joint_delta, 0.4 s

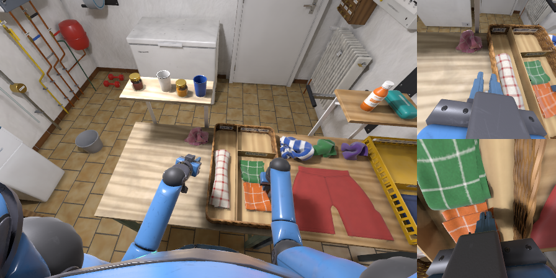R joints 4 5 83 0 -89 -5, 465 -243 39, 0 0 -100, 2 -100 0, 2. L joints -14 -13 116 1 -55 -1, 504 106 188, 72 -19 -67, -26 -97 0, 17. Torso joints 801. Base. Head 6 54. Camera 103 7 917, 58 6 -81, 10 -99 0

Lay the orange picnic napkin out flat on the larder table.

R503485556500459497501 L500500499500500500500 B500500500
